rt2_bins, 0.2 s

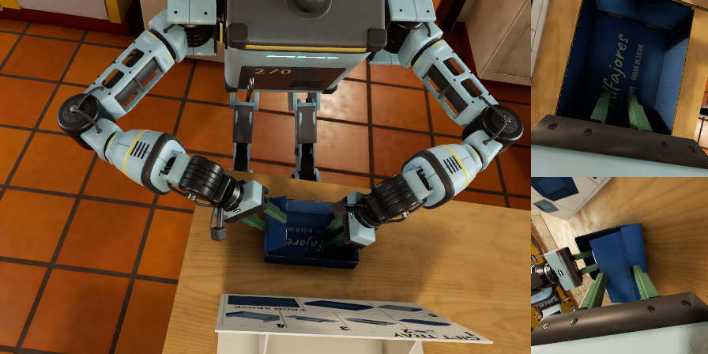R 501 -75 67, 7 71 -70, -7 -69 -72, 48. L 516 67 17, -4 -43 -90, -99 10 0, 31. Base. Camera 982 -192 942, -56 11 -82, 6 99 9

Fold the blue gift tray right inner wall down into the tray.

0 128 128 126 110 128 128 148 128 128 128 128 128 128 184 128 128 128
